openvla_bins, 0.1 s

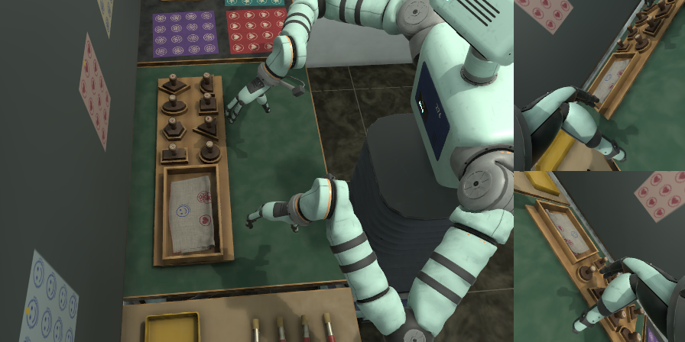R -19 -146 1215, -4 53 85, -94 27 -21, 81, tips 13 -11 103, 18 89 104, 3 90 106. L 37 122 1056, -3 53 84, 98 16 -6, 81, tips 13 10 103, 18 -89 104, 3 -90 106. Base. Camera 1095, 3 -53 -85

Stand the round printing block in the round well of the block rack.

132 126 128 128 128 128 255 128 128 128 128 128 128 128 128 128 128 128 128 128 128 128 255 128 128 128 128 128 128 128 128 128 128 128 128
